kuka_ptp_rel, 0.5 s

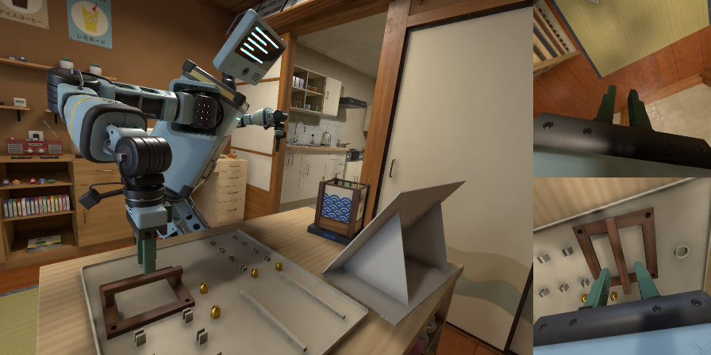R joints 114 140 -108 111 86 -70 -67, 63 -651 86, 0 1 -100, -61 79 1, 38. L joints 108 86 -72 121 94 -99 35, 380 434 239, 0 0 -100, -1 100 0, 20. Torso joints 406. Base. Camera 265 -1092 360, 4 98 -19, 100 -2 9

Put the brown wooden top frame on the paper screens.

R: PTP_REL {A1 1.28, A2 -0.96, A3 -4.35, A4 -1.73, A5 -1.87, A6 3.61, A7 0.87}
L: PTP_REL {A1 0.01, A2 0.02, A3 0.02, A4 0.08, A5 0.01, A6 -0.02, A7 0.06}
